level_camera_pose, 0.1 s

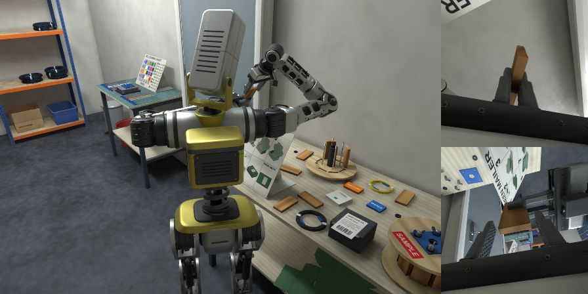R 132 403 1340, -35 82 45, -79 0 -61, 64. L 111 450 1364, 79 0 61, -50 -57 65, 11. Base. Camera 1620, -1 46 89, 100 2 0
R533601585465582545421500439064 L528612591579500561450443565011 B500500500

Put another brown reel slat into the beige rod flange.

R533601585465582545421500439035 L528612591579500561450443565051
